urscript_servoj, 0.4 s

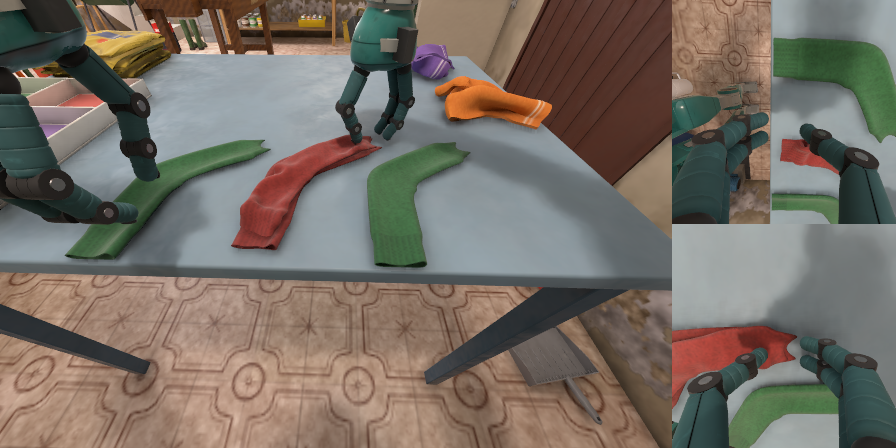R joints 91 28 -90 61 -81 72 -71, 549 -57 26, -2 4 -100, 50 -86 -5, 35, tips 0 -27 145, 12 25 147, -12 25 146. L joints 119 60 -123 128 -85 50 79, 342 174 87, 0 1 -100, 100 -4 0, 34, tips 0 26 146, 12 -25 147, -12 -25 147. Torso joints 483. Base. Head 0 49. Camera 186 0 215, 66 0 -75, 0 -100 0
servoj([1.5951, 0.4947, -1.5709, 1.0631, -1.4200, 1.2519, -1.2320]) # right
rq_move(184) # right
set_thumb([0.000, -0.027, 0.145]) # right
set_index([0.012, 0.025, 0.147]) # right
set_middle([-0.012, 0.025, 0.146]) # right
servoj([2.0803, 1.0436, -2.1514, 2.2293, -1.4891, 0.8661, 1.3743]) # left
rq_move(186) # left
set_thumb([0.000, 0.026, 0.146]) # left
set_index([0.012, -0.025, 0.147]) # left
set_middle([-0.012, -0.025, 0.147]) # left
set_torso([0.483])
set_base([0.000, 0.000, 0.0000])
set_head([-0.0017, 0.8517])

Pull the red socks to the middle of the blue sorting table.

servoj([1.5865, 0.4849, -1.5743, 1.0530, -1.4253, 1.2434, -1.2331]) # right
rq_move(183) # right
set_thumb([0.000, -0.026, 0.146]) # right
set_index([0.012, 0.026, 0.147]) # right
